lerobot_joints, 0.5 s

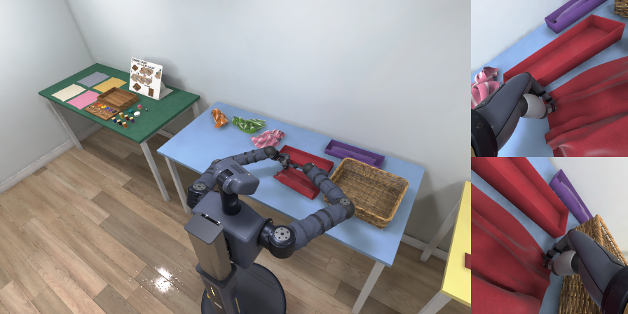R joints 86 29 -96 86 49 -75 66, 653 -154 16, -2 -18 -98, 100 -8 -1, 0, tips 15 41 125, 19 52 126, 6 45 63, -10 43 56, -22 42 51. L joints 66 25 -64 80 47 -67 50, 669 68 15, -3 -19 -98, -100 8 2, 0, tips 16 -38 125, 17 -51 125, 6 -45 63, -10 -42 56, -22 -42 51. Torso joints 580. Base. Camera -466 -513 1336, 55 48 -69, 58 -81 -10
{"right_j1.pos": 85.8, "right_j2.pos": 29.3, "right_j3.pos": -95.9, "right_j4.pos": 85.7, "right_j5.pos": 48.8, "right_j6.pos": -74.7, "right_j7.pos": 66.0, "right_grip.pos": 0, "right_thumb_x.pos": 14.6, "right_thumb_y.pos": 40.6, "right_thumb_z.pos": 124.9, "right_index_x.pos": 18.7, "right_index_y.pos": 52.0, "right_index_z.pos": 125.9, "right_middle_x.pos": 6.2, "right_middle_y.pos": 45.1, "right_middle_z.pos": 62.6, "right_ring_x.pos": -9.8, "right_ring_y.pos": 43.2, "right_ring_z.pos": 55.8, "right_little_x.pos": -22.0, "right_little_y.pos": 41.8, "right_little_z.pos": 50.9, "left_j1.pos": 65.6, "left_j2.pos": 24.6, "left_j3.pos": -64.4, "left_j4.pos": 79.9, "left_j5.pos": 46.9, "left_j6.pos": -66.9, "left_j7.pos": 49.6, "left_grip.pos": 0, "left_thumb_x.pos": 15.8, "left_thumb_y.pos": -38.5, "left_thumb_z.pos": 125.5, "left_index_x.pos": 16.6, "left_index_y.pos": -51.0, "left_index_z.pos": 125.5, "left_middle_x.pos": 6.4, "left_middle_y.pos": -44.8, "left_middle_z.pos": 62.8, "left_ring_x.pos": -9.9, "left_ring_y.pos": -42.4, "left_ring_z.pos": 55.8, "left_little_x.pos": -21.8, "left_little_y.pos": -41.6, "left_little_z.pos": 50.7, "t1.pos": 579.9, "forward.pos": 0.0, "left.pos": 0.0, "turn_left.pos": 0.0}

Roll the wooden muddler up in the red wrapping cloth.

{"right_j1.pos": 87.1, "right_j2.pos": 30.0, "right_j3.pos": -94.9, "right_j4.pos": 87.6, "right_j5.pos": 49.9, "right_j6.pos": -76.8, "right_j7.pos": 65.7, "right_grip.pos": 1, "right_thumb_x.pos": 15.6, "right_thumb_y.pos": 47.6, "right_thumb_z.pos": 122.9, "right_index_x.pos": 17.7, "right_index_y.pos": 44.0, "right_index_z.pos": 122.9, "right_middle_x.pos": 6.2, "right_middle_y.pos": 44.1, "right_middle_z.pos": 65.6, "right_ring_x.pos": -9.8, "right_ring_y.pos": 42.2, "right_ring_z.pos": 57.8, "right_little_x.pos": -21.1, "right_little_y.pos": 40.8, "right_little_z.pos": 52.9, "left_j1.pos": 66.4, "left_j2.pos": 25.6, "left_j3.pos": -63.6, "left_j4.pos": 82.3, "left_j5.pos": 47.4, "left_j6.pos": -69.0, "left_j7.pos": 50.2, "left_grip.pos": 0, "left_thumb_x.pos": 15.7, "left_thumb_y.pos": -47.4, "left_thumb_z.pos": 122.5, "left_index_x.pos": 17.6, "left_index_y.pos": -43.3, "left_index_z.pos": 122.5, "left_middle_x.pos": 6.4, "left_middle_y.pos": -44.8, "left_middle_z.pos": 64.8, "left_ring_x.pos": -10.5, "left_ring_y.pos": -42.7, "left_ring_z.pos": 57.6, "left_little_x.pos": -20.9, "left_little_y.pos": -40.6, "left_little_z.pos": 52.7, "t1.pos": 580.1, "forward.pos": 0.0, "left.pos": 0.0, "turn_left.pos": 0.0}
